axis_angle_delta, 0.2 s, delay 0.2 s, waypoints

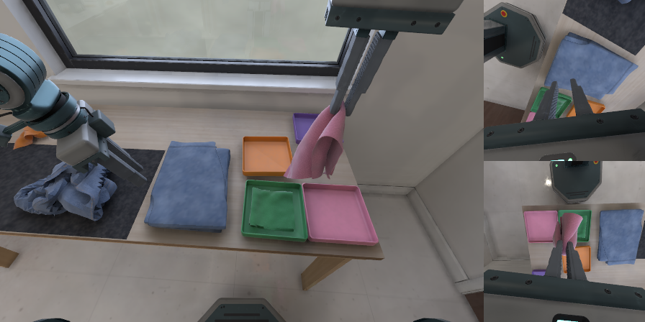R 429 -170 443, 0 0 -100, 24 97 0, 10. L 408 237 277, 13 -23 -97, 87 50 0, 28. Base. Head 0 49. Camera 133 1 639, 66 0 -75, 0 -100 0

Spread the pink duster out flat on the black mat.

right position: 0.0 -0.1 0.0; rotation: -0.36 -0.17 0.92 0.3; gripper: 0.5
left position: 0.0 0.0 0.0; rotation: 0.46 -0.64 0.62 0.3
base: 0.0 0.5 0.0
